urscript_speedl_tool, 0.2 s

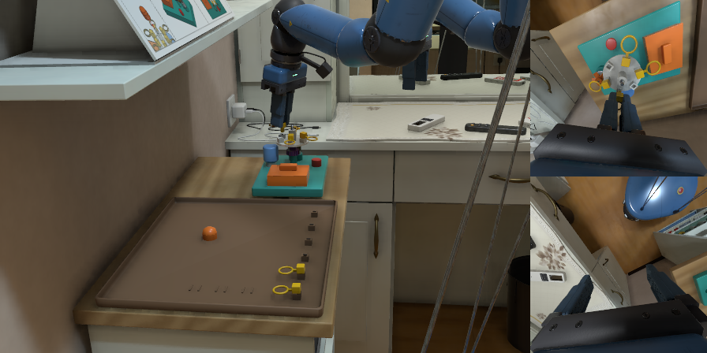R 352 324 1520, 0 100 0, -48 0 -88, 94. L 16 355 1322, -13 98 11, -63 0 -77, 11. Base. Camera 481, -2 34 94, 100 5 0

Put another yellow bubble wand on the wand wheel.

speedl(in_tool([0.000, 0.000, 0.000, 0.00, 0.00, 0.00]), a=5) # right
rq_move(0) # right
speedl(in_tool([-0.001, -0.004, 0.028, 0.00, 0.00, 0.00]), a=5) # left
rq_move(255) # left
set_base([0.000, 0.000, 0.00])
